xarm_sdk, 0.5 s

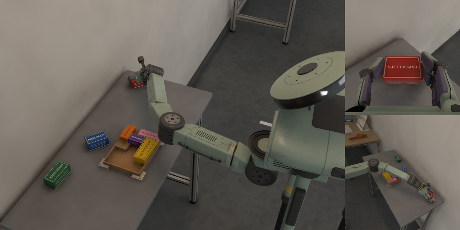R 903 -501 51, 56 -57 -60, -71 -70 -1, 76. Camera 203 1093 1404, 23 -70 -68, -95 -31 0
arm.set_servo_cartesian([903.3, -500.8, 51.0, -179.5, -52.9, -45.8])
arm.set_gripper_position(542)

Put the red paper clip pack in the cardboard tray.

arm.set_servo_cartesian([903.7, -501.6, 80.4, -179.4, -53.0, -45.9])
arm.set_gripper_position(473)
